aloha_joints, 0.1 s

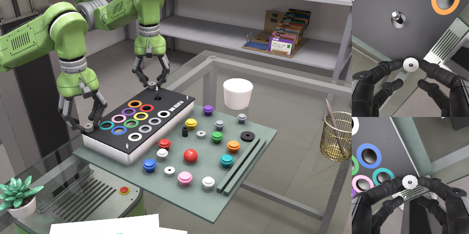R joints -15 -47 61 101 64 -153 -165, 317 -134 72, 0 0 -100, -43 -90 0, 23, tips 19 -20 146, 18 19 147, -18 20 146, -18 -20 147. L joints -12 -43 57 102 111 158 157, 326 142 71, 0 -1 -100, -83 -55 0, 25, tips 19 20 146, 18 -21 146, -18 -20 146, -18 21 146. Torso joints 661. Base. Camera 912 -600 551, -47 69 -55, 84 55 -2
[-0.216, -0.744, 0.990, 1.788, 1.943, 2.763, 2.740, 0.20, 0.019, 0.020, 0.146, 0.018, -0.021, 0.146, -0.018, -0.020, 0.146, -0.018, 0.021, 0.146, -0.263, -0.827, 1.069, 1.762, 1.117, -2.663, -2.887, 0.18, 0.019, -0.020, 0.146, 0.018, 0.019, 0.147, -0.018, 0.020, 0.146, -0.018, -0.020, 0.147, 0.661, 0.000, 0.000, 0.000]

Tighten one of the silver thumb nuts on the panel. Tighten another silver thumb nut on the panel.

[-0.216, -0.745, 0.992, 1.786, 1.943, 2.763, 2.738, 0.14, 0.019, 0.016, 0.146, 0.018, -0.017, 0.146, -0.018, -0.015, 0.146, -0.018, 0.017, 0.146, -0.262, -0.828, 1.071, 1.760, 1.118, -2.663, -2.884, 0.11, 0.019, -0.015, 0.147, 0.018, 0.014, 0.147, -0.018, 0.015, 0.146, -0.018, -0.015, 0.147, 0.661, 0.000, 0.000, 0.000]
